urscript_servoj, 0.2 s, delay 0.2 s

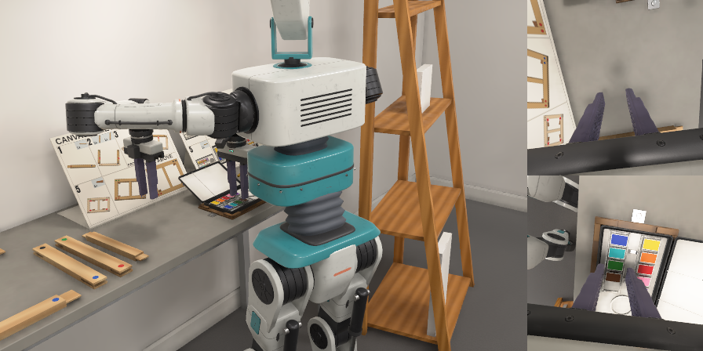R joints 65 11 -84 106 -113 98 -12, 337 20 49, 1 0 -100, 97 26 0, 38. L joints 100 65 -110 116 -91 79 -25, 399 302 107, 0 0 -100, -97 -25 0, 38. Torso joints 399. Base. Camera -1095 903 745, 77 -53 -35, -58 -82 -4
servoj([1.1430, 0.1840, -1.4704, 1.8489, -1.9778, 1.7017, -0.2134]) # right
rq_move(179) # right
servoj([1.7508, 1.1416, -1.9116, 2.0302, -1.5841, 1.3771, -0.4392]) # left
rq_move(179) # left
set_torso([0.399])
set_base([0.000, 0.000, 0.0000])

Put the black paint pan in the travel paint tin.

servoj([1.1526, 0.4441, -1.3975, 2.0050, -1.9175, 1.7132, -0.3358]) # right
servoj([1.7475, 1.1411, -1.9135, 2.0301, -1.5876, 1.3733, -0.4383]) # left
set_torso([0.401])
set_base([0.000, 0.000, -0.0002])
